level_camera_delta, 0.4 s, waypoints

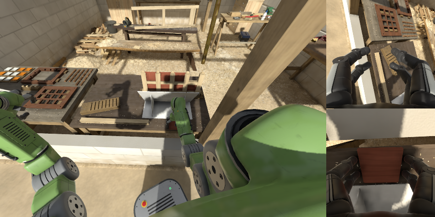R 94 792 467, 0 100 0, -100 0 5, 97, tips 19 -57 147, 18 57 146, -18 57 147, -18 -57 147. L -604 385 316, -48 71 52, 27 -44 86, 42, tips 18 29 146, 18 -30 147, -18 -29 147, -18 29 147. Base. Head -26 52. Camera 1546, 0 78 62, 100 0 0

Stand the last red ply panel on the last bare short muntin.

R500502504501498500495t500503499i500496500m500497500r500503500 L499500500500500500501t500500500i500500500m500499500r500500500 B500500500
